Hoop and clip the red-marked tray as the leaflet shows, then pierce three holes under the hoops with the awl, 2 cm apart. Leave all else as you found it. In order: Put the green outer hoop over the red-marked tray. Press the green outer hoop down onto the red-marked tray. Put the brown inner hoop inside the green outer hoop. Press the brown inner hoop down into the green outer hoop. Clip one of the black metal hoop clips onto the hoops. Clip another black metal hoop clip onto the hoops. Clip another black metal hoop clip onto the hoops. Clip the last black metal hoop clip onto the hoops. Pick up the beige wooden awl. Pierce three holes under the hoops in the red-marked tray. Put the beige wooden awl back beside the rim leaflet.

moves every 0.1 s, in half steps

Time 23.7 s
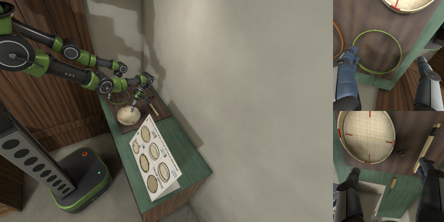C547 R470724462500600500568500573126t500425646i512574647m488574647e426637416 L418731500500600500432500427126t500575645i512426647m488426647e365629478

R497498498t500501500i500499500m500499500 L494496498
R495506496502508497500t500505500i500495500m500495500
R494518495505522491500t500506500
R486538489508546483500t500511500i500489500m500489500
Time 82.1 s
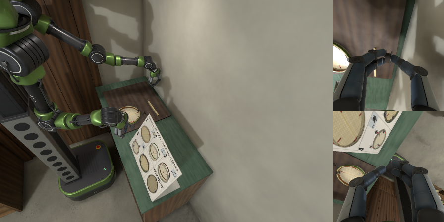C547 R456700383500600500459500409013t500485645i512515647m488515647e368673379 L493718523497600498585504553009t500513643i512486646m488487646e399641493

L440520453499456502500
L418528434499436504500
L400534419497420503500
L392538412497414503500
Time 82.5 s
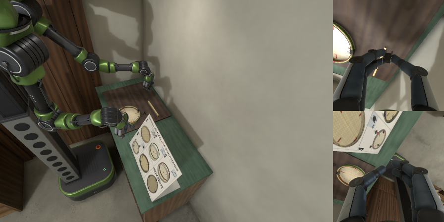C547 R456700383500600500459500409013t500485645i512515647m488515647e368673379 L480723512497600495561506579009t500513643i512486646m488487646e388653486

L388540409495410502500t500479490
L388542409494410504500
L388544410494408504500
L388544410495410502500
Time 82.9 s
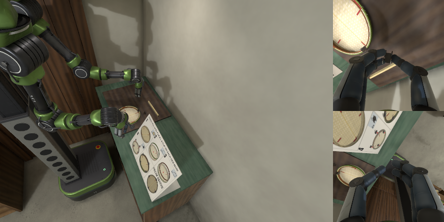C547 R456700383500600500459500409013t500485645i512515647m488515647e368673379 L462730497499600491515509599009t500513644i512486646m488487646e375663478

L386542410495410502500
L386542410493410502500
L391542414493414502500
L401542422494422500500
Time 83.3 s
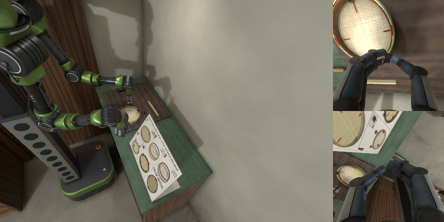C547 R456700383500600500459500409013t500485645i512515647m488515647e368673379 L444737483505599489466512593009t500513644i512486646m488487646e363668474

L426544439496442501500t500480490i500521490m500522488
L452542461497464501500
L476532479497482501500
L488520491497492501500
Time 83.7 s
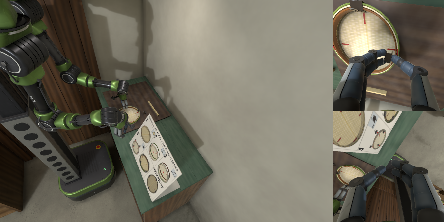C547 R456700383500600500459500409013t500485645i512515647m488515647e368673379 L437743476508599489447513583009t500513644i512486646m488487646e357671472

Lt500478489m500523488
hold
Lt500477489i500522489
hold
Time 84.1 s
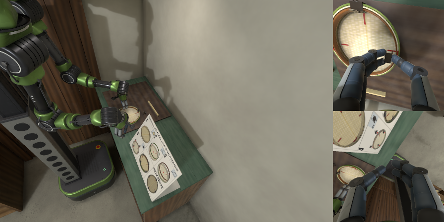C547 R456700383500600500459500409013t500485645i512515647m488515647e368673379 L436744476508599488446514583009t500513644i512486646m488487646e357671472

hold
L491502514500504500500
L483506528500508500500
L481506529500508500500
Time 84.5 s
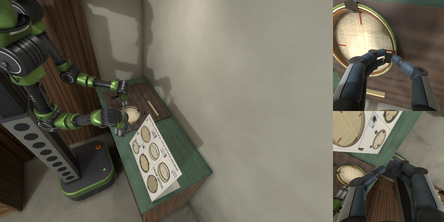C547 R456700383500600500459500409013t500485645i512515647m488515647e368673379 L435745479507599488448514584009t500513644i512487646m488488646e356671473

L486506522
L492506510
L494510504
L496514501
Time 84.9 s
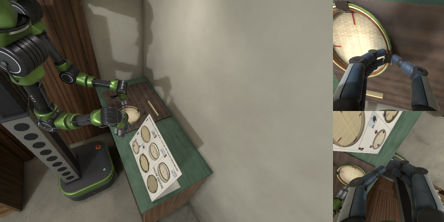C547 R456700383500600500459500409013t500485645i512515647m488515647e368673379 L434746481507599488449514585009t500513644i512487646m488488646e354671473

L498516499
L498520499
L498520499t500478490i500521490
L498518499
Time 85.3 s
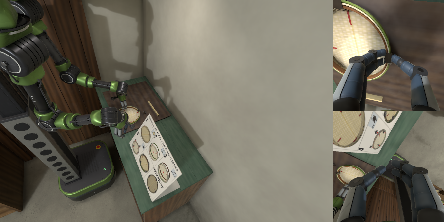C547 R456700383500600500459500409013t500485645i512515647m488515647e368673379 L434749480507599488449514585009t500513644i512487646m488488645e355671473

L498516499
hold
hold
L496498501
